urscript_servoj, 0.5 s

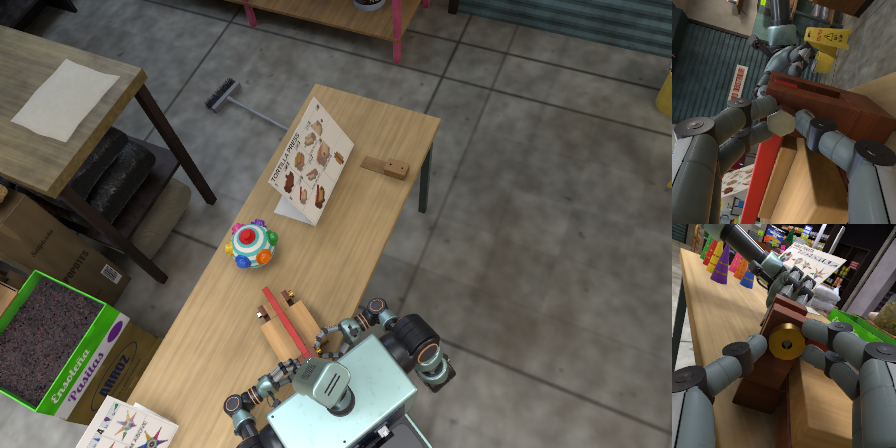R joints -15 8 86 99 -88 -47, 316 -54 104, 5 100 0, 88 -5 47, 28, tips 0 -23 145, 12 22 146, -12 22 146. L joints -11 7 82 96 -93 -96, 322 49 103, -4 -100 0, -21 1 -98, 14, tips 0 16 145, 12 -14 146, -12 -16 145. Torso joints 800. Base. Camera -167 4 1845, 43 -19 -88, -59 -80 -11
servoj([-0.2675, 0.1344, 1.5048, 1.7230, -1.5334, -0.8207]) # right
rq_move(199) # right
set_thumb([0.000, -0.023, 0.145]) # right
set_index([0.012, 0.022, 0.146]) # right
set_middle([-0.012, 0.022, 0.146]) # right
servoj([-0.1843, 0.1163, 1.4363, 1.6692, -1.6269, -1.6767]) # left
rq_move(228) # left
set_thumb([0.000, 0.016, 0.145]) # left
set_index([0.012, -0.014, 0.146]) # left
set_middle([-0.012, -0.016, 0.145]) # left
set_torso([0.800])
set_base([0.000, 0.000, 0.0000])

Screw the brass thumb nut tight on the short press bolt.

servoj([-0.2582, 0.1329, 1.4909, 1.7221, -1.5378, -1.9977]) # right
rq_move(207) # right
set_thumb([0.000, -0.020, 0.145]) # right
set_index([0.012, 0.019, 0.146]) # right
set_middle([-0.012, 0.019, 0.146]) # right
servoj([-0.1892, 0.1212, 1.4425, 1.6788, -1.6286, -0.5210]) # left
rq_move(254) # left
set_thumb([0.000, -0.008, 0.133]) # left
set_index([0.012, 0.003, 0.139]) # left
set_middle([-0.012, 0.006, 0.136]) # left
